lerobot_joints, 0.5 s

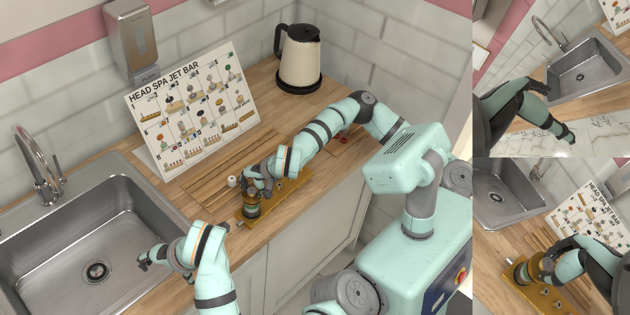R joints 121 24 -75 94 107 -107 125, 475 119 123, 0 0 -100, 99 10 0, 27, tips 12 20 104, 21 59 106, 5 60 105. L joints 133 125 -76 115 137 -125 84, 356 478 272, 1 1 -100, -91 -42 -1, 81, tips 13 10 103, 18 -89 104, 3 -90 105. Torso joints 178. Base. Camera -88 690 1118, 50 -46 -73, -68 -73 -1
{"right_j1.pos": 121.0, "right_j2.pos": 24.3, "right_j3.pos": -75.4, "right_j4.pos": 93.9, "right_j5.pos": 106.5, "right_j6.pos": -106.6, "right_j7.pos": 124.8, "right_grip.pos": 34, "right_thumb_x.pos": 11.7, "right_thumb_y.pos": 19.9, "right_thumb_z.pos": 103.9, "right_index_x.pos": 21.0, "right_index_y.pos": 59.1, "right_index_z.pos": 105.7, "right_middle_x.pos": 5.5, "right_middle_y.pos": 60.4, "right_middle_z.pos": 105.1, "left_j1.pos": 132.6, "left_j2.pos": 124.7, "left_j3.pos": -76.2, "left_j4.pos": 114.6, "left_j5.pos": 136.6, "left_j6.pos": -125.3, "left_j7.pos": 83.6, "left_grip.pos": 100, "left_thumb_x.pos": 12.7, "left_thumb_y.pos": 10.3, "left_thumb_z.pos": 103.3, "left_index_x.pos": 17.8, "left_index_y.pos": -89.0, "left_index_z.pos": 104.3, "left_middle_x.pos": 3.4, "left_middle_y.pos": -89.5, "left_middle_z.pos": 105.2, "t1.pos": 178.2, "forward.pos": 0.0, "left.pos": 0.0, "turn_left.pos": 0.0}

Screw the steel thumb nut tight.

{"right_j1.pos": 111.2, "right_j2.pos": 28.0, "right_j3.pos": -66.3, "right_j4.pos": 98.0, "right_j5.pos": 98.4, "right_j6.pos": -97.4, "right_j7.pos": 96.3, "right_grip.pos": 25, "right_thumb_x.pos": 13.0, "right_thumb_y.pos": 21.4, "right_thumb_z.pos": 104.9, "right_index_x.pos": 19.7, "right_index_y.pos": 55.3, "right_index_z.pos": 105.5, "right_middle_x.pos": 5.5, "right_middle_y.pos": 56.6, "right_middle_z.pos": 105.1, "left_j1.pos": 132.6, "left_j2.pos": 124.8, "left_j3.pos": -76.2, "left_j4.pos": 114.6, "left_j5.pos": 136.6, "left_j6.pos": -125.4, "left_j7.pos": 83.6, "left_grip.pos": 100, "left_thumb_x.pos": 12.7, "left_thumb_y.pos": 10.3, "left_thumb_z.pos": 103.3, "left_index_x.pos": 17.8, "left_index_y.pos": -89.0, "left_index_z.pos": 104.3, "left_middle_x.pos": 3.4, "left_middle_y.pos": -89.5, "left_middle_z.pos": 105.2, "t1.pos": 178.3, "forward.pos": 0.1, "left.pos": 0.2, "turn_left.pos": 0.0}
